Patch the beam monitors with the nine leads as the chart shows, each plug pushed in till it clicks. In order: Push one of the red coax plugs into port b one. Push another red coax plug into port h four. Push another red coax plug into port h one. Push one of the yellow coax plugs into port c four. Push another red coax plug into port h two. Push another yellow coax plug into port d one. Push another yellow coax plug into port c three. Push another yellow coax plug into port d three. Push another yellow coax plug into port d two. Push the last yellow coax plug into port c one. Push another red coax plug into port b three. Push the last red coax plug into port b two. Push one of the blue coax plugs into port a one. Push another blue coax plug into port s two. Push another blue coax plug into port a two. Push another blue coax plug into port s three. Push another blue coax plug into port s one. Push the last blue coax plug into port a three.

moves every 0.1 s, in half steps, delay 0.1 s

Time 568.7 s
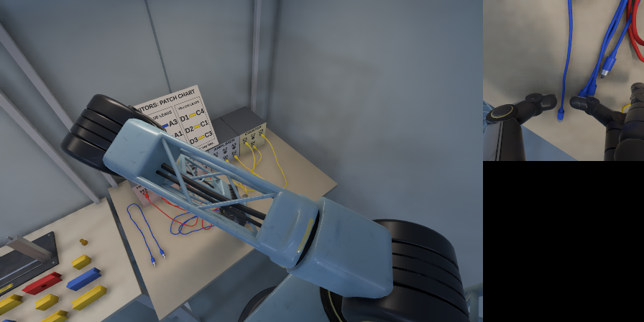C549 R501734366516597516491485598024t500476658i530624658m500523660r470624657e445565324

hold
hold
hold
hold
hold
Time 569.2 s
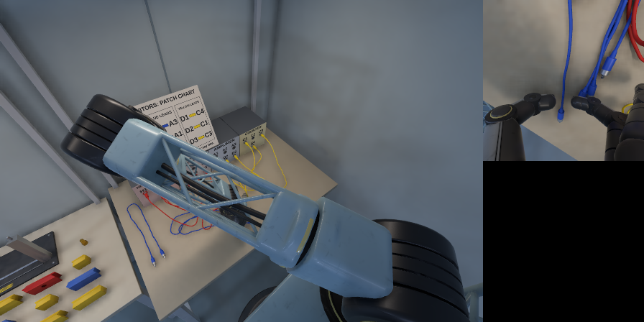C549 R501734366516597516491485598025t500475658i530624657m500523660r470624657e445565324

hold
hold
hold
hold
hold
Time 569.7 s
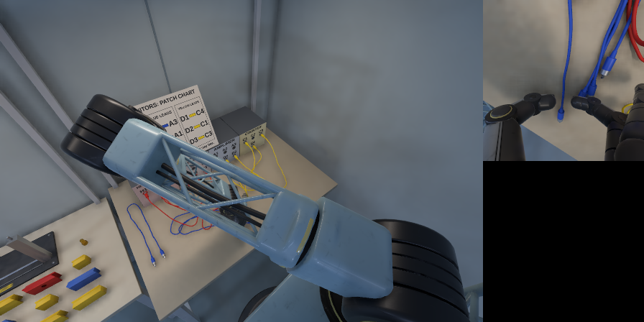C549 R501734366516597516491485598025t500475658i530624657m500523660r470624657e445565324

R500494500
R500478500
R503458500500500497500e516448510
R513436501497502492500e533418524
R521424504496504487500e557394548
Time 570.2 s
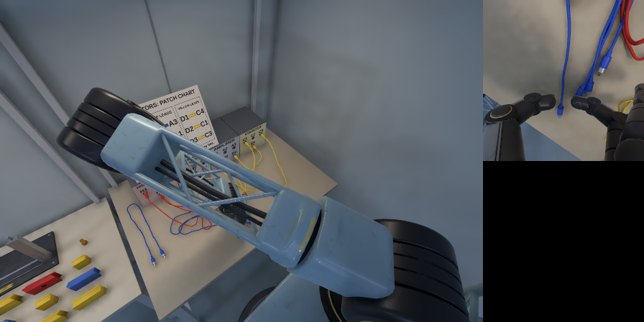C549 R501728366517597516491485598025t500475658i530624657m500523660r470624657e447555325

R527428504494504483500
R528438503494504480500
R525450503493504482500
R521460504494504486500
R517474503496502490500
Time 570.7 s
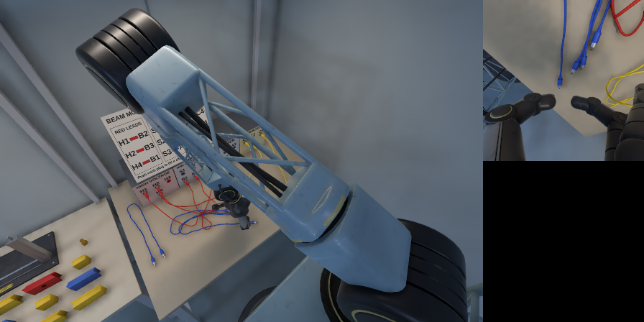C549 R507712366531594511492491599025t500475658i530624657m500523660r470624657e467533342

R508488500
hold
hold
hold
hold
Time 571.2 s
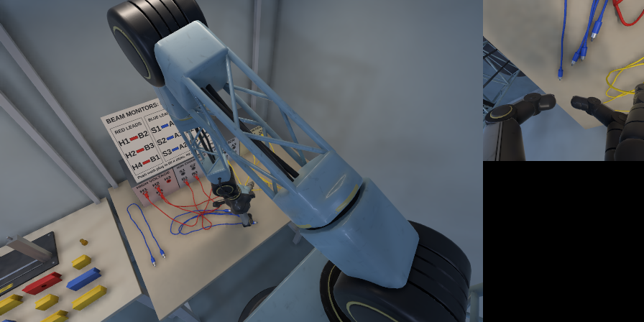C549 R509710367534594510492492599025t500475658i530624657m500523660r470624657e471531345

hold
hold
hold
R503518500501502496500
R504538501504504487500
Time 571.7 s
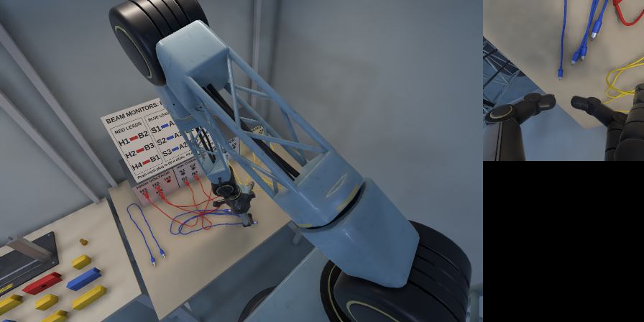C549 R509710367534594510493492599025t500475658i530624657m500523660r470624657e470532345

R504562501507506473500
R503576503510508462500e469610526
R506584500511508460500e476624533
R506582503510506467500e475622520
R504568501506504480500e476596504
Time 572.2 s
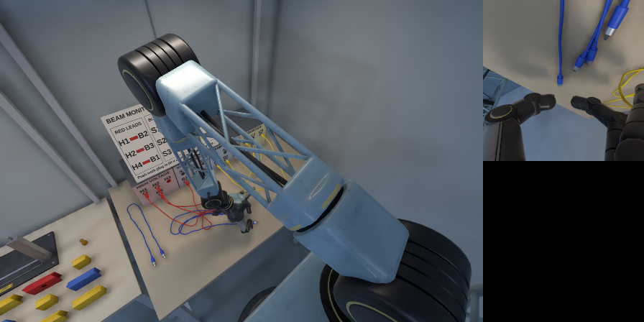C549 R511729367559579513496486599025t500475658i530624657m500523660r470624657e463559351

R501550499e483564497
R500528500e490532496
R500512500e496512499
Re497504497
hold
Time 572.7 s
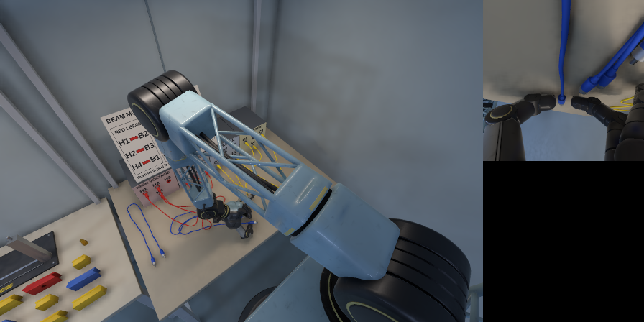C549 R511735367563577513497486599024t500476656i530624657m500523660r470624657e462567351

Rt500499502
hold
Rt500498503
hold
Rt500498503
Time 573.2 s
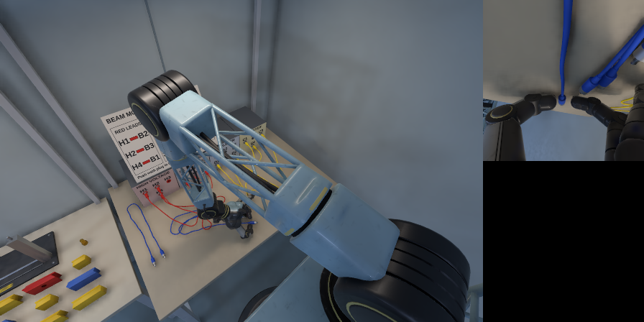C549 R511735367562577513497486599023t500476657i530624657m500523660r470624657e462567351

hold
Rt500498503
hold
Rt500497503
hold
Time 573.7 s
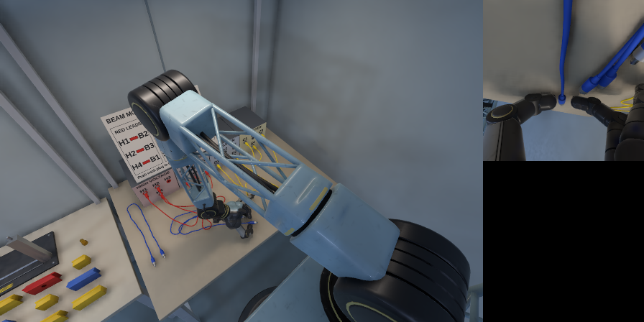C549 R511735367562577513497486599023t500476657i530624657m500523660r470624657e462567351

hold
Rt500497503
hold
hold
hold
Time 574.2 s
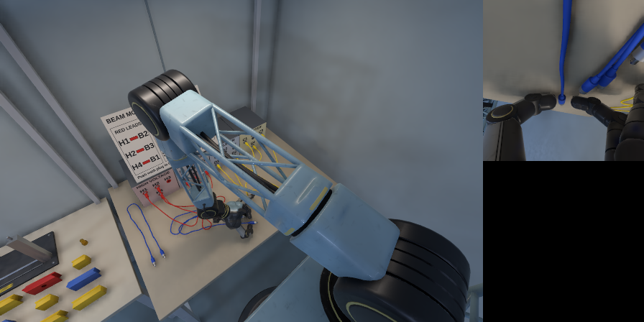C549 R511735367562577513497486599024t500476658i530624657m500523660r470624657e462566351

Rt500503501m500496500
Rt500504500m500495500
hold
Rt500503500m500495500
Rt500502501m500495500
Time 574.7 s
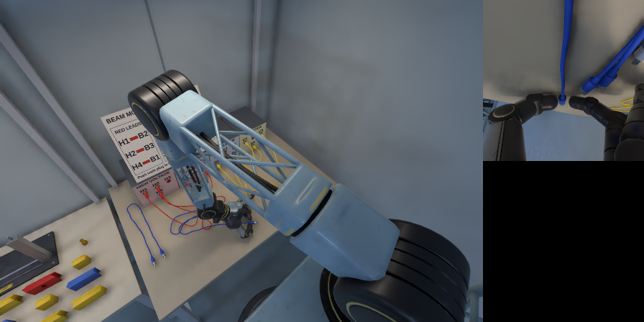C549 R511735367562577513497486599016t500479657i530624657m500518660r470624657e462567351

Rt500502501m500495500
Rt500502501m500495500
Rt500503501m500495500
Rt500503501m500499500
Rt500502499i500499501m500494496r500499501
